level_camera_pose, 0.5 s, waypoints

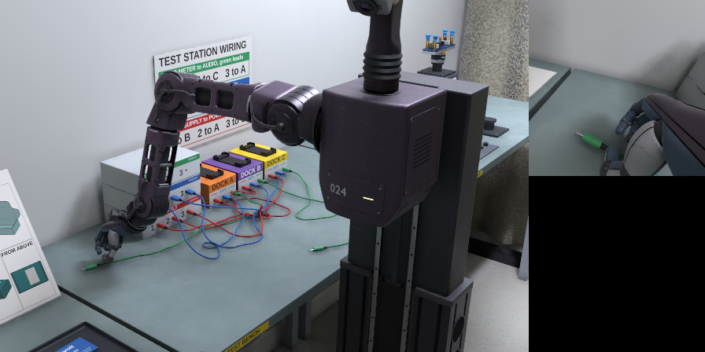R -382 770 1410, -36 89 -27, -60 0 80, 9, tips 14 24 91, 15 55 91, 6 36 62, -8 34 55, -18 33 50. Base. Camera 1642, 0 37 93, 100 -1 0
R405692603464589473440500580009t500500500i500500500m500500500r500500500l500500500 B500500500

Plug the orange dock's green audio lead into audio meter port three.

R402699602464589473441500580009
